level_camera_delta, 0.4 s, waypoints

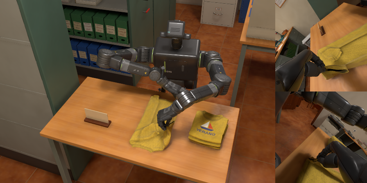R 186 1202 1370, 17 98 -6, 93 -18 -31, 0, tips 16 47 123, 23 52 126, 7 48 125, -12 47 122, -28 49 109. L 92 1133 1088, 5 100 -1, 99 -5 -16, 0, tips 16 -41 125, 21 -54 126, 6 -49 125, -13 -47 122, -28 -49 109. Base. Camera 1260, -3 64 77, 100 5 0

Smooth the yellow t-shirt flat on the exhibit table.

R482502507499500494500t506539474i495472485m498490493r500501500l500501500 L456505519500503498500t506454471i498528486m499512493r500500500l500500500
